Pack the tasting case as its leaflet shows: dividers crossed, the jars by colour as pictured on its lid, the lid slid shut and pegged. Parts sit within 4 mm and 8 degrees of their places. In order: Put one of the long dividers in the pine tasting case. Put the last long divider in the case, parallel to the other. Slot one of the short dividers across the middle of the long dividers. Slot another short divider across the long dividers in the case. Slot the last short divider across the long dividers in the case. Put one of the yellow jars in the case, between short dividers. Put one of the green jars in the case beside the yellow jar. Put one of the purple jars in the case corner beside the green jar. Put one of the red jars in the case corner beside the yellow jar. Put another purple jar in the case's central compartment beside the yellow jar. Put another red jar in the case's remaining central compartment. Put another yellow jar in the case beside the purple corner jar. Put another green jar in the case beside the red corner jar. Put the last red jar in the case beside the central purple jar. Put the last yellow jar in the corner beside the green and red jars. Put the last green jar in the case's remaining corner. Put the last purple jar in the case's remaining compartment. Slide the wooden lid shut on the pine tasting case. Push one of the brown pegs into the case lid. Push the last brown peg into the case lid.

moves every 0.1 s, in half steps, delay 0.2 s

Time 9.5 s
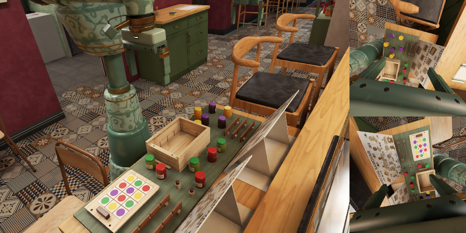C533 R476569400496600501422497562110e410509427 L574567529502600499577498436110e532509587

hold
R500502500 L498502502
R500510500e502516502 L498508502e500512502
R500516502e500526502 L500516502e500522500
R498524502e500532500 L500524502e500530500
R498528500e500534500 L500528500e500534500
R498536500e500542500 L498536500e500540500
R500540500e500548502 L498540500e500546500
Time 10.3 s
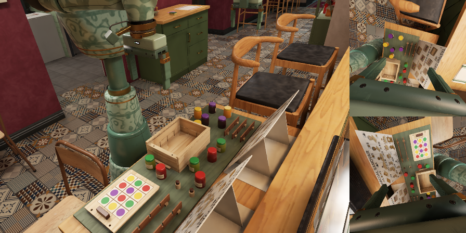C533 R476574400496600501422497562110e410515428 L574572529502600499577498436110e531515587

R500546500e502550502 L500546502e498550500
R500552502e502552502 L500552502e498552498
R500550502e500550502 L500550500e498550498
R498548500e500550502 L498548500e498548500
R498540500e500544500 L498540500e500542500
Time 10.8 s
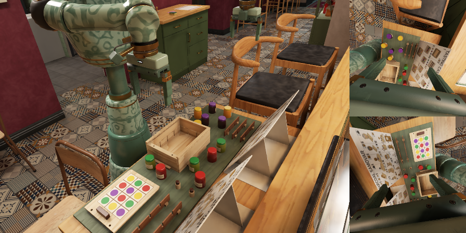C533 R476586400496600501422497562110e411526428 L574584529502600499577498436110e531526587

R498536500e500540500 L500536500e500540500
R500534500e500538498 L500534502e500540500
R500538502e500542498 L498538502e500542500
R500538502e498542498 L500538500e502540500
R498542500e498544498 L500542500e502544500
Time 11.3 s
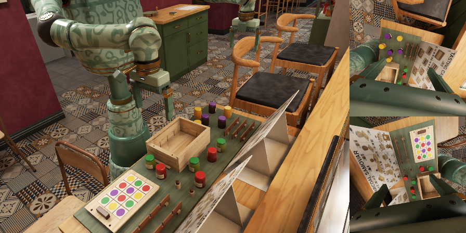C533 R476597400496600501422497562110e411538428 L574595529502600499577498436110e531538586

R498544500e500548498 L500544502e502546500
R500540500e500546500 L500542502e502546502
R500542502e500546498 L500542502e502546500
R500542502e500546498 L498542502e502546500
R498540500e498544498 L498540500e502542500
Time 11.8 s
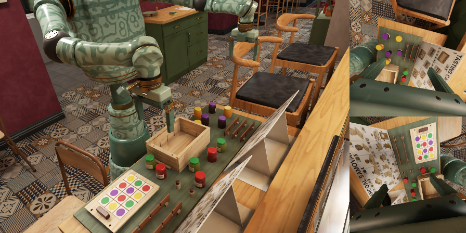C533 R476609400496600501422497562110e411552428 L574608529502600499577498436110e531552587

R498540500e498542498 L500540500e502542500
R500540502e500542498 L500538500e502542500
R500540502e500542498 L500538502e502542500
R500536502e501540496 L498536502e504540501
R498536500e499540496 L498536500e503538503
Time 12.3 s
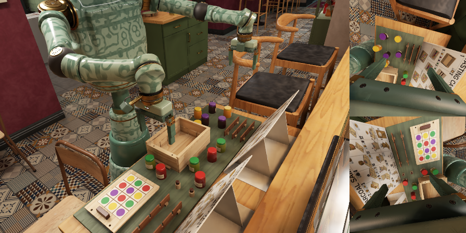C533 R476621400496600501422497562110e410564427 L574619529502600499577498436110e532564587

R498538500e499542496 L500538500e504540501
R500540500e499542496 L500540500e504542501
R500538502e499542496 L498540502e503542503
R500538502e499542496 L498540502e504542501
R498538500e499540496 L500538500e504540501
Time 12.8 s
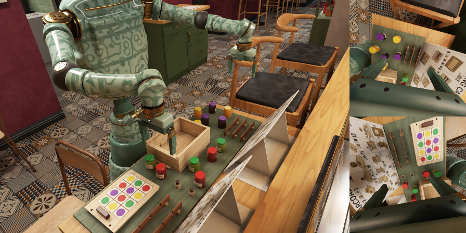C533 R476630400496600501422497562110e410573426 L574628529502600499577498436110e533572587

R498534500e499538494 L500534500e506538501
R500536500e499540494 L500536500e505540503
R500538500e499542494 L500538502e505542503
R500540502e499544494 L500538502e505542503
R500540502e499544494 L498540500e506542501
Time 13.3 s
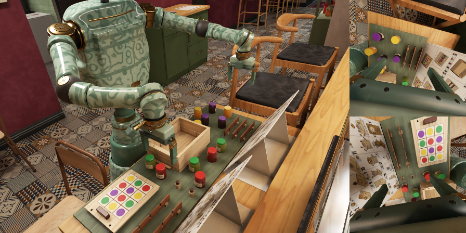C533 R476641400496600501422497562110e409586424 L574640529502600499577498436110e534585588

R498542500e499544494 L498540500e506542501
R498540500e499542494 L500538500e506542501
R498534500e500538492 L500534502e505538503
R500532502e500538492 L498534502e507538504
R500536502e500540492 L500538502e507540504
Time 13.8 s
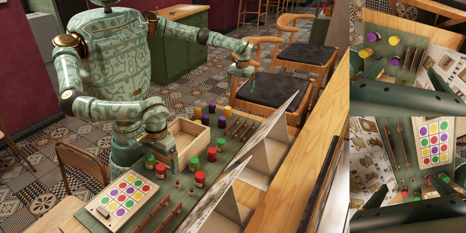C533 R476651400496600501422497562110e409595423 L574649529502600499577498436110e535594589

R500540500e500542492 L500538500e508540502
R500538500e498542491 L500538500e508540502
R498536500e498540491 L500536500e507540504
R498536502e498540491 L498536502e507540504
R500532502e498538489 L498532502e507538504
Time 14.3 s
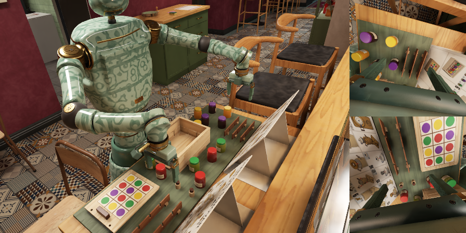C533 R476661400496600500422497562110e408606421 L574659529502600499577498436110e537605590

R500526500e499534487 L500526500e509534504
R498520500e498528489 L500522500e509528504
R498514500e499518494 L500514502e505518503
R500506502e500508498 L498506502e502508500
hold
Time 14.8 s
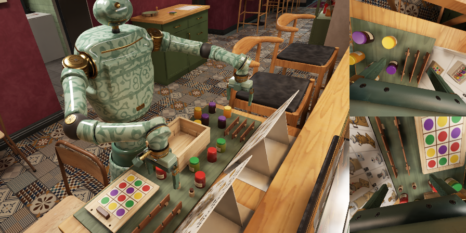C533 R476668399496600500422497562110e407615418 L574667529502600499577498436110e539614591

L498500500
hold
hold
hold
R498504502 L500504502
R500518500e499516496 L500520502e504518501
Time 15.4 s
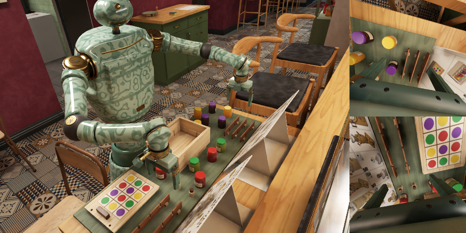C533 R476669400496600501422497562110e407616418 L574667529502600499577498436110e539615592

R500536500e500534490 L500538500e508536502
R500550500e499546487 L500550500e510546502
R500550500e498544489 L500548498e510544502
R498544502e498540489 L500542502500500500500e509540504
R498530502e497534487 L500530502e511534507
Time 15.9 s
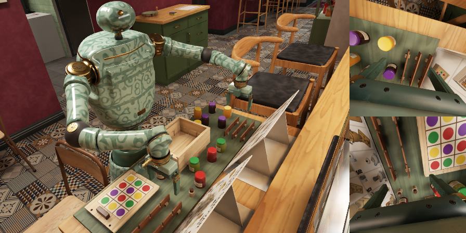C533 R476678399496600501422497562110e407623416 L574676529502600500577499436110e540622592

Re497520487 Le509522506
R500500500 L498500500
hold
hold
hold
